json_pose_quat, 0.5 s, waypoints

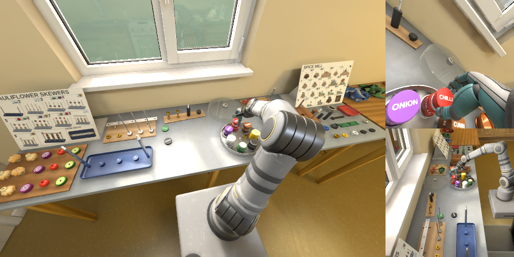R 489 -226 92, 0 0 -100, 97 -26 0, 38, tips 13 12 105, 18 64 105, 3 63 105. Base. Camera 16 142 637, 64 -13 -75, -20 -98 0
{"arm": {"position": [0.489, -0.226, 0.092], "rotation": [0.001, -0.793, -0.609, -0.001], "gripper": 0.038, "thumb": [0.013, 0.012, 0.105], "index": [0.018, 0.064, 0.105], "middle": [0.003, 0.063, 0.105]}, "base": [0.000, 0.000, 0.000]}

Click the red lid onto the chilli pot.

{"arm": {"position": [0.490, -0.225, 0.080], "rotation": [0.000, -0.793, -0.609, -0.001], "gripper": 0.024, "thumb": [0.015, 0.038, 0.098], "index": [0.017, 0.047, 0.101], "middle": [0.004, 0.054, 0.102]}}
